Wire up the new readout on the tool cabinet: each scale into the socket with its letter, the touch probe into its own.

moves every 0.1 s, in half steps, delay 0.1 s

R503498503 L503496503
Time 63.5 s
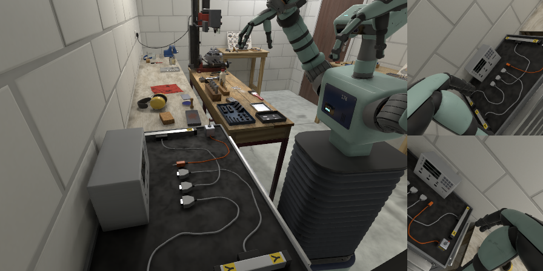C531 R550529444501600499400501493081t513490603i518589604m503589605e598506513 L584522365500600503599500510081t513510603i518411604m503410605e636531326

B504500500
B514500500
B527500500
B539500500
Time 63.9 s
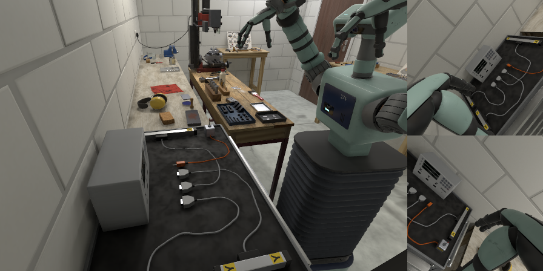C531 R546528443500600499400500493081t513490603i518589604m503589605e591506512 L581521365499600503599501510081t513510603i518411604m503410605e630531326

B548500500
B554500500
R497498503 B556500500
B554500500
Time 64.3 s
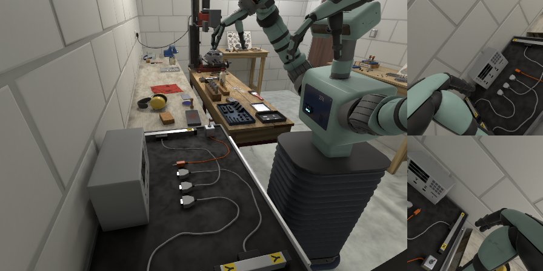C531 R523529442502600499400501493081t513490603i518589604m503589605e575506511 L558522363500600503599499510081t513510603i518411604m503410605e613531325

B548500500
B540500500
B529500500
B516500500
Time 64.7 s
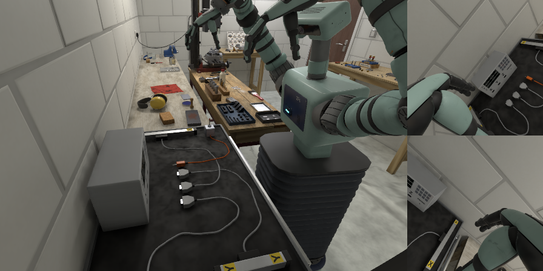C531 R502529440502600499400502493081t513490603i518589604m503589605e552506510 L537522362500600503599499510081t513510603i518411604m503410605e590530323

hold
hold
hold
hold
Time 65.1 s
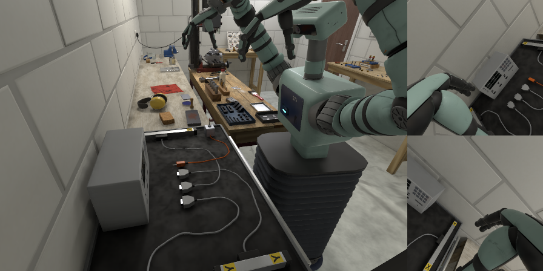C531 R503528440501600499400501493081t513490603i518589604m503589605e550505510 L538522362500600503599500510081t513510603i518411604m503410605e589530323

hold
hold
hold
hold
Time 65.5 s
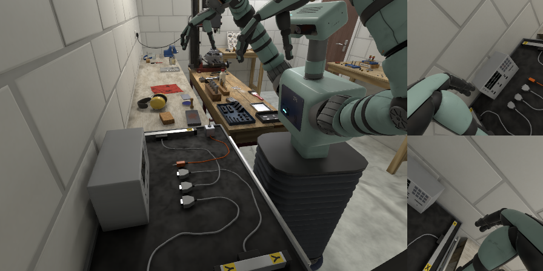C531 R501529440502600499400502493081t513490603i518589604m503589605e550506509 L536522361500600503599499510081t513510603i518411604m503410605e588531323

hold
Lm500501500
R500498503 Li498500500m500513500
Li497500500m500540488
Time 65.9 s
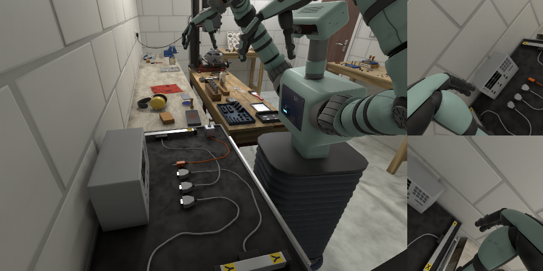C531 R502529440501600499400501493081t513490603i518589604m503589605e550506509 L537522362500600503599500510081t513510603i517411604m503414605e589531323

Li496500500m501546471
Li497500500m502534461
Lm502515470
Lm501504485
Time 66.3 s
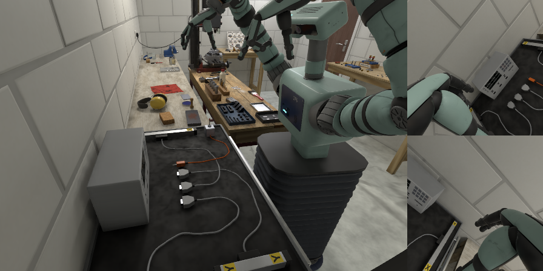C531 R502529440501600499400501493081t513490603i518589604m503589605e550506509 L537522361500600503599500510062t513510603i514411604m505461572e589531323

L503496503
hold
L500498503
R503498503 L500502503496504498500
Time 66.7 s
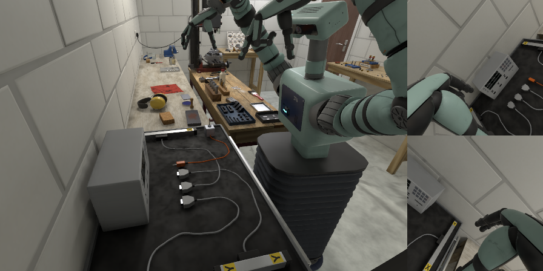C531 R502529440501600499400501493081t513490603i518589604m503589605e550506509 L537522361500600503599500510061t513510603i513411604m505463563e589531323

L495506504487510498500
L490512503480516496500
L484520503472524492500e488498505
L477528501464532489500
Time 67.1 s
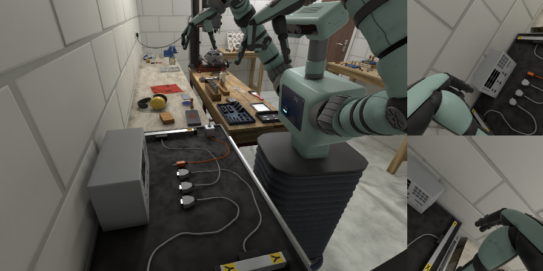C531 R502529440501600499400501493081t513490603i518589604m503589605e550506509 L534526361504599488600496498061t513510603i513411604m505463563e586530324

L474534501457540487500e480498507
L472538501452548484500e479496510
L467542499445554479500e474496512
L465546499439560476500e469500513
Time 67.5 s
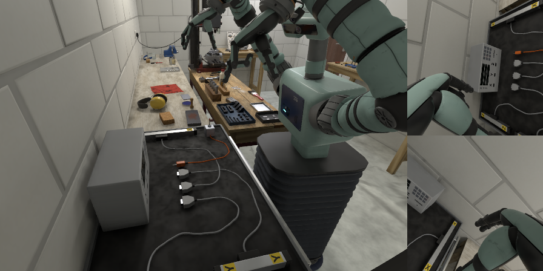C531 R502529440501600499400501493081t513490603i518589604m503589605e550506509 L527534357506587452592476468061t513510603i513411604m505463563e582530326

L463548500436568471500e468500515
L460550500435572464500e466500516
L457552500434576460500e465500517
L457554502431582457500e465504517
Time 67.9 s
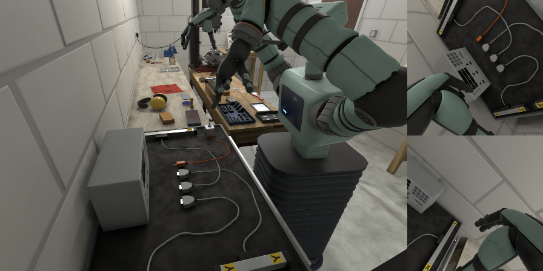C531 R502529440501600499400501493081t513490603i518589604m503589605e550506509 L518543355492559420561439449061t513510603i513411604m505463563e576529328

L458554507431586451500e463504519
L459556511432586445500e462504520
L459558514432586442500e463504521
L463562519432586440500e464508523
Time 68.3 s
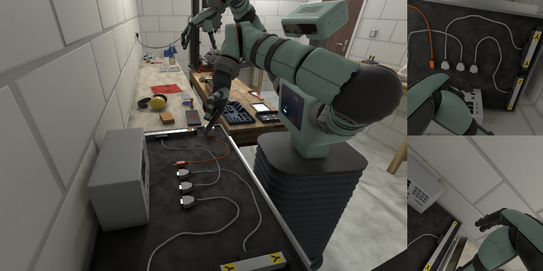C531 R502529440501600499400501493081t513490603i518589604m503589605e550506509 L503555356447523418492403478061t513510603i513411604m505463563e567530333

L467562523435584437500e466508522
L473564523437580436500e467508520
L480564523440576436500e470508520
L487564525445572436500e473510518
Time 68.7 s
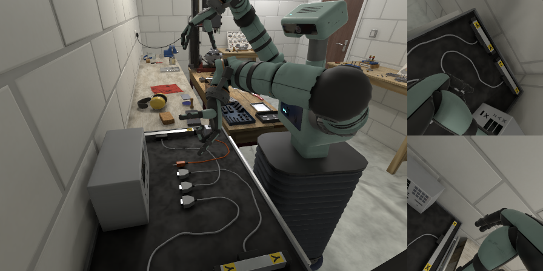C531 R502529440501600499400501493081t513490603i518589604m503589605e550506509 L495568362419523447455417533061t513510603i513411604m505463563e562531336

L493562522448566439500e475510517
L499558520452560444500e477510517
L502554517458554449500e481510514
L505548515464546455500e484510512
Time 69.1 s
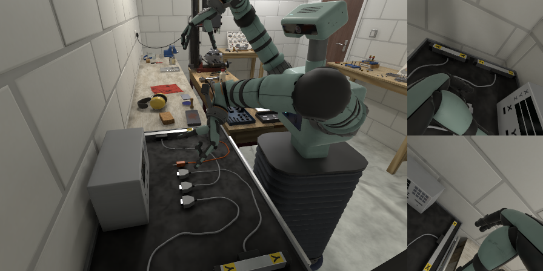C531 R502529440501600499400501493081t513490603i518589604m503589605e550506509 L493586369417551477457467584061t513510603i513411604m505463563e555533341

L508538512469538461500
L509532508474530467500e487508509
L507522505479524476500
L507514505487516485500e494502505
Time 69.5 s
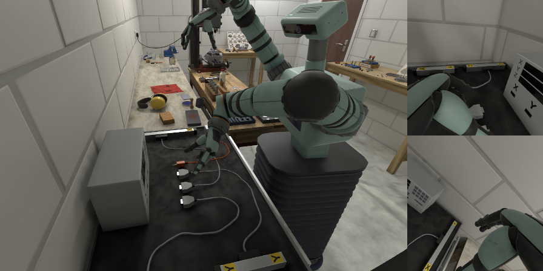C531 R502529440501600499400501493081t513490603i518589604m503589605e550506509 L494594371426566484472493596061t513510603i513411604m505463563e553534342

L505506503493508492500
hold
hold
hold
hold
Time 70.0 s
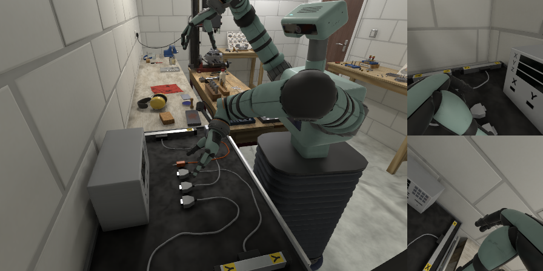C531 R502529440501600499400501493081t513490603i518589604m503589605e550506509 L495596371429569485478498597061t513510603i513411604m505463563e553534343

hold
hold
L504494502
hold
L503496503
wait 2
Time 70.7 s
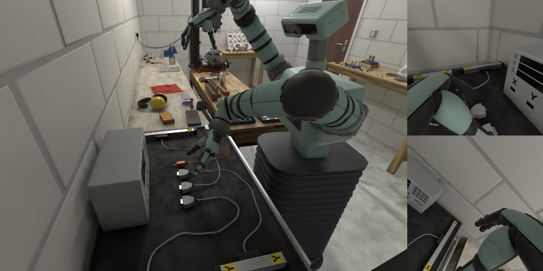C531 R502529440501600499400501493081t513490603i518589604m503589605e550506509 L495596372429569485478498597061t513510603i513411604m505463563e553534343

L500502500502500499500t500497501i500503501
L497508500502500496500t500491501i500509501
L496512498500500494500t500489501i500511501
L496516498500500494500t500488500i500512500
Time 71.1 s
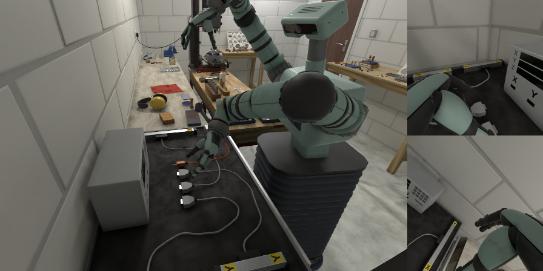C531 R502529440501600499400501493081t513490603i518589604m503589605e550506509 L494598371431570485478498597051t513505605i513418605m505463563e552535343

L493520498500500494500t500489500i500512500
L493524498502500493500t500490500i500506500
L492524497502500493500i500505500
L492522497502500493500t500496500i500504500m500500499
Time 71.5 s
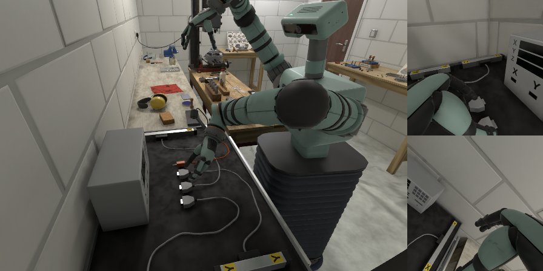C531 R502529440501600499400501493081t513490603i518589604m503589605e550506509 L492604370435574486477498597031t513490605i513430605m505463563e550539343

L493520498502500493500t500487499i500514499m500500498
L494518500502500493500t500499500i500502500m500501500
L496514498500500494500i500497500m500500501
L497510500500502497500m500500501
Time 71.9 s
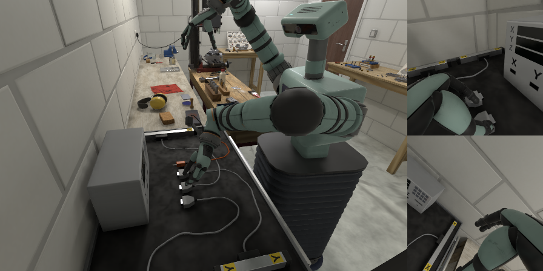C531 R502529440501600499400501493081t513490603i518589604m503589605e550506509 L491609369439578487477499597024t513486605i513436605m505464562e549543343

L500504500t500503500
L503498500500500500500
hold
L501496502
Lt500498500i500502500
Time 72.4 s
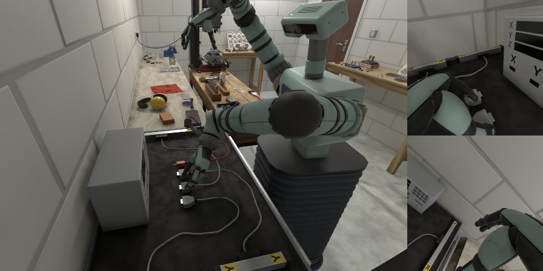C531 R502529440501600499400501493081t513490603i518589604m503589605e550506509 L490610369439578487477498597028t513489605i513433605m505463563e549543342

L501500502t500495500i500504500m500500499
L501504502t500499500i500501500m499500500
L501508502m499500500
L501510502t500501500m500500501
L500512500m501500500
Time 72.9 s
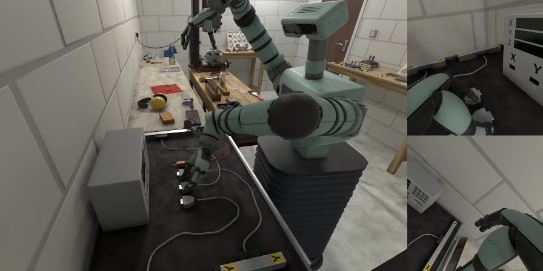C531 R502529440501600499400501493081t513490603i518589604m503589605e550506509 L490612369439578487477499597025t513487605i513435605m505463562e548545343

L498514501
L500514503
L501512502
L501508502
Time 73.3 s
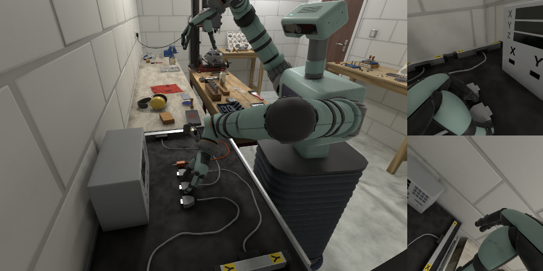C531 R502529440501600499400501493081t513490603i518589604m503589605e550506509 L489616369439578487477499597026t513487605i513434605m506463562e547547343

L501506502
hold
hold
Li499500500
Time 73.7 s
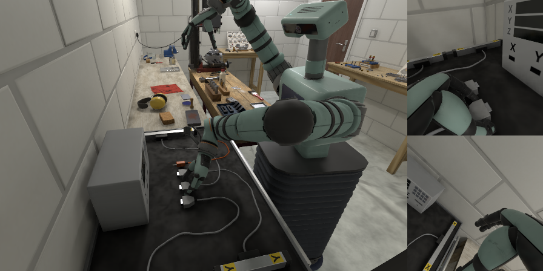C531 R502529440501600499400501493081t513490603i518589604m503589605e550506509 L489617369439578487478498597025t514487605i513434605m506463562e546548343

Lt498500500
Lt498497500i499502500
Lt499495500i500505500
hold
Lt499495500i500505500
Lt499495500i500505500
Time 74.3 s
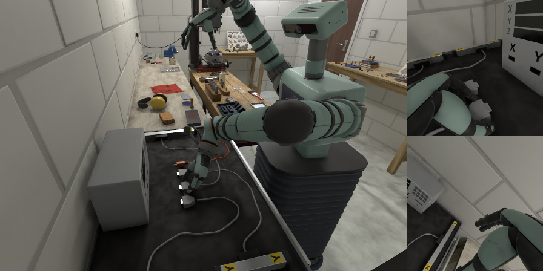C531 R502529440501600499400501493081t513490603i518589604m503589605e550506509 L489617369439578487478498597022t514484605i513437605m506463562e546548343

Lt499495500i500505500
Lt499495500i500505500
Lt499492498i500508498
L500498500t500479493i502521493m500500498
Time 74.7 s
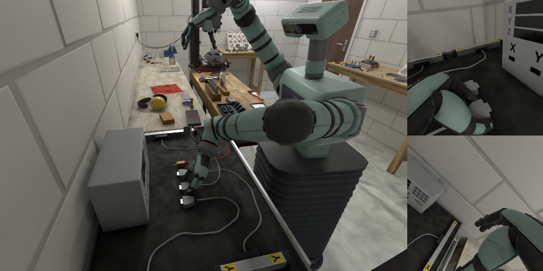C531 R502529440501600499400501493081t513490603i518589604m503589605e550506509 L489617369439578487478499597017t514481605i513439606m506463562e546548343

L500492500t502467486i505532486m500500497
L500486500t503465484i506534484
L502480499t503468486i506532486m500500497
L500474497t502476491i505525491
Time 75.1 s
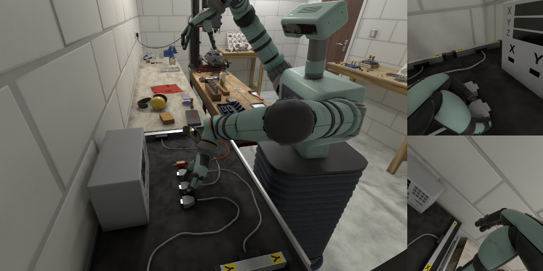C531 R502529440501600499400501493081t513490603i518589604m503589605e550506509 L489615369439578487478498597014t514479604i512441605m506463560e547547343

L499472496t501484495i503518495m500500497
L496474493
L492476488m500500497
L490478482i500517495
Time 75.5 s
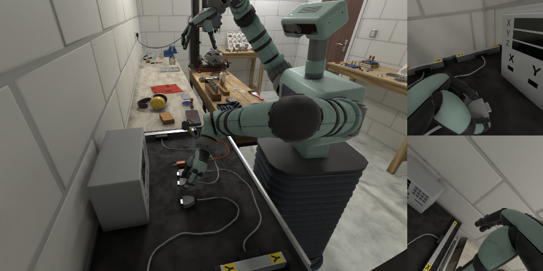C531 R502529440501600499400501493081t513490603i518589604m503589605e550506509 L488610367439578487478498597015t513479604i514441605m506463556e549545341

L488482476
L485486471t503483495m500499498
L483490468
L481494472
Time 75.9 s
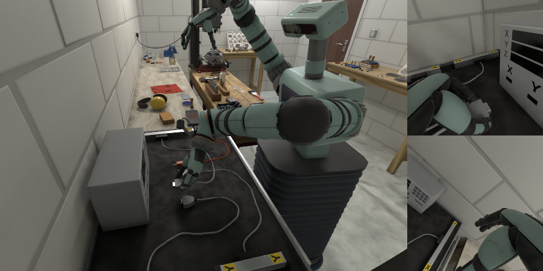C531 R502529440501600499400501493081t513490603i518589604m503589605e550506509 L484607361439579487477498597015t514480604i512441605m506463554e552545338

L479494473
L479496476
L480498480
L482498482t500483496
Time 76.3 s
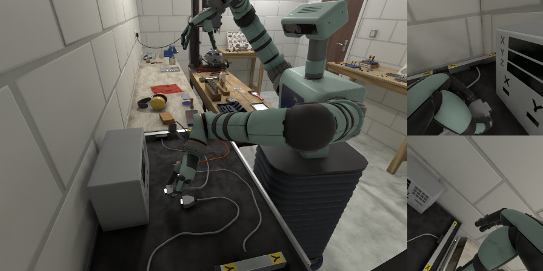C531 R502529440501600499400501493081t513490603i518589604m503589605e550506509 L480607355439579487477498597015t515480604i512441605m506462553e553547336

L483500483
L484500487
L485498489
L489498491
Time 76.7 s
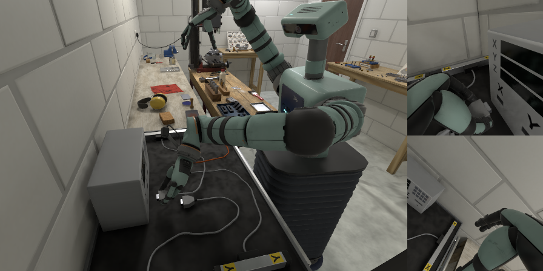C531 R502529440501600499400501493081t513490603i518589604m503589605e550506509 L475608351439578487477498597016t515480605i512441605m506462553e552549336

L495498494
L497496497
hold
hold
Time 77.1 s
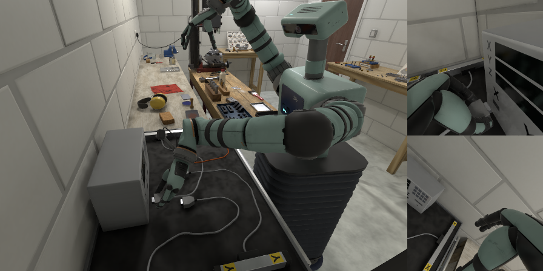C531 R502529440501600499400501493081t513490603i518589604m503589605e550506509 L473608349439578487477498597016t515480605i512441605m506462553e552550336

Lt499483495
hold
hold
L500498503499500498500
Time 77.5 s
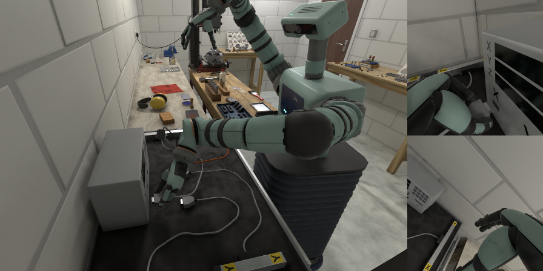C531 R502529440501600499400501493081t513490603i518589604m503589605e550506509 L473608349439578487477498597016t513480604i512441605m506462553e552550336

L498498501499502498500
L498496501499502496500
L497494500499502496500
L496496501499504496500
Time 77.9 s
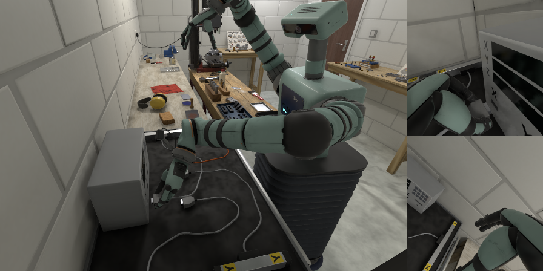C531 R502529440501600499400501493081t513490603i518589604m503589605e550506509 L473608349441580487478500598016t513480604i512441605m506462553e551550336

L496496501
L497496500497502497500
L498496501
hold
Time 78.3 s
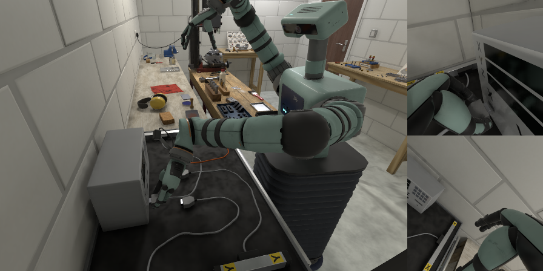C531 R502529440501600499400501493081t513490603i518589604m503589605e550506509 L471609349443581488480501598016t513480604i512441605m506462553e551550337

hold
hold
hold
L500496500
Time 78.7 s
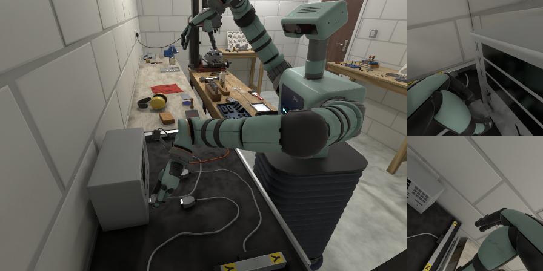C531 R502529440501600499400501493081t513490603i518589604m503589605e550506509 L471608349443581487480501598016t513480604i512441605m506462553e551550337

L500496500500498497500
L500496500
L498496501
L498496501
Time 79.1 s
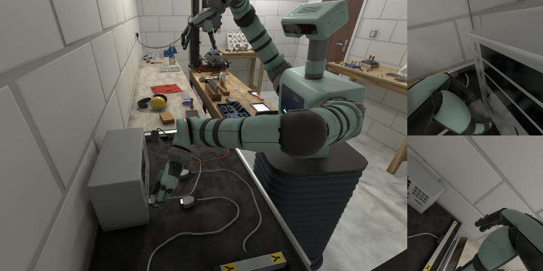C531 R502529440501600499400501493081t513490603i518589604m503589605e550506509 L471609349444582487480502598016t513480604i512441605m506462553e550550337

L498496501
hold
L498496501
hold
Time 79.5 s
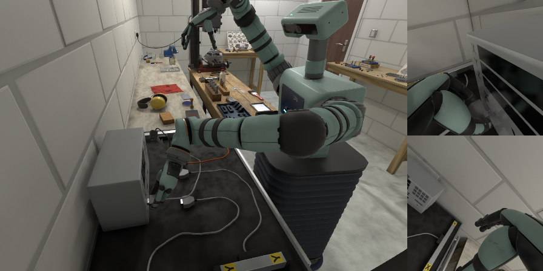C531 R502529440501600499400501493081t513490603i518589604m503589605e550506509 L470608349444582487480501598016t513480604i512441605m506462553e550551338

Lt502481495i503519495
Lt503477493i504523493
Lt503474491i504526491
Lt504469487i506531487
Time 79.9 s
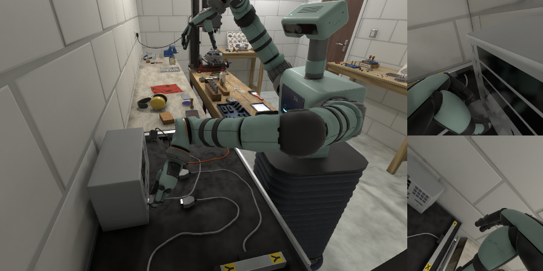C531 R502529440501600499400501493081t513490603i518589604m503589605e550506509 L470608349444582487480501598015t512479604i512441605m506462553e550551338

L501498502t505466485i507533485
L503498503500498497500t505465484i507535483
hold
Lt503468486i506533485
Lt503467485
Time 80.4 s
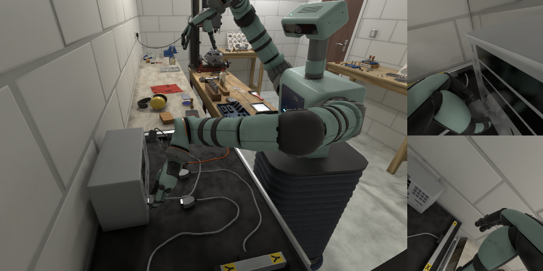C531 R502529440501600499400501493081t513490603i518589604m503589605e550506509 L470608349445583487479502598014t513479604i512441605m506462553e550551338

L500498500t504465484i506535483
L498498501
L497498500
hold
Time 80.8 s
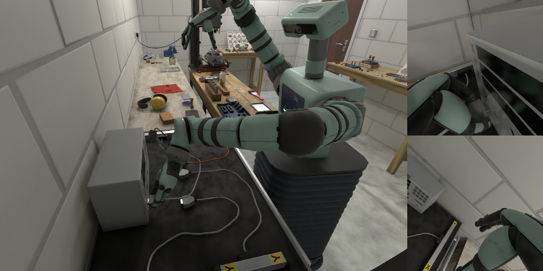C531 R502529440501600499400501493081t513490603i518589604m503589605e550506509 L470608349445583487479502598014t513478604i513441605m506462553e549551338

L496498501
hold
hold
hold
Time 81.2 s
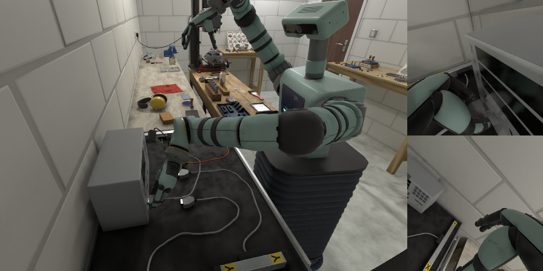C531 R502529440501600499400501493081t513490603i518589604m503589605e550506509 L470608349445583487479501598014t512478604i513441605m506462553e549551338

L496500501500498500500
hold
L494500500
L493500501
L493500501500498500500
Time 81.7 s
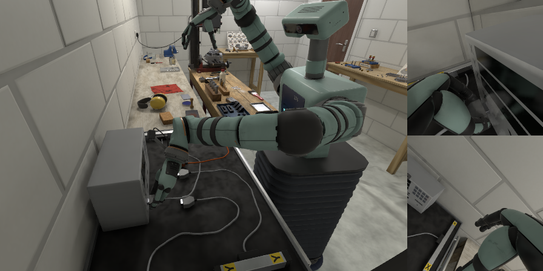C531 R502529440501600499400501493081t513490603i518589604m503589605e550506509 L470608349445583486478501597014t511478604i513441605m506462553e549551339

Lt507466484
hold
L493500501
hold
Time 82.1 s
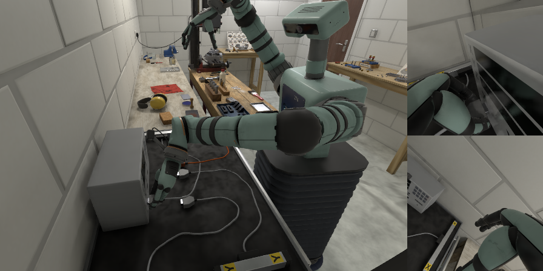C531 R502529440501600499400501493081t513490603i518589604m503589605e550506509 L469608349446583486476501597014t511478604i513441605m506462553e548551339

L494500500
hold
Lt509466484
L493500501500498500500
L493500501500496500500
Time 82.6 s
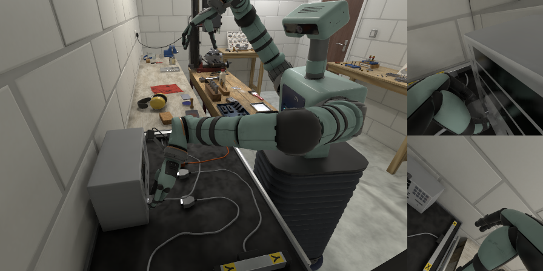C531 R502529440501600499400501493081t513490603i518589604m503589605e550506509 L469608349446583486476501597014t511478604i513441605m506462553e548551340

L492500499
L492500499498496501500
L492500499500496500500
L493500501499496498500
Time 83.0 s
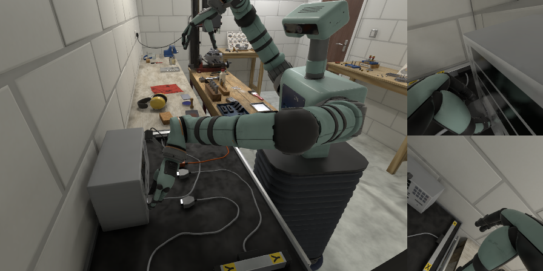C531 R502529440501600499400501493081t513490603i518589604m503589605e550506509 L469608349446583484474501596014t512478604i513441605m506462553e547551341

hold
L492500499500496500500
hold
hold
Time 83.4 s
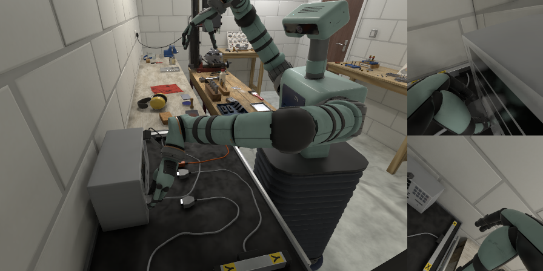C531 R502529440501600499400501493081t513490603i518589604m503589605e550506509 L468608349447583483471501596014t511478604i513441605m506462553e546551342

L492502499
hold
L492502499
L490502498t510466484i506535484
L489502499
hold
Lt506466484i507535483
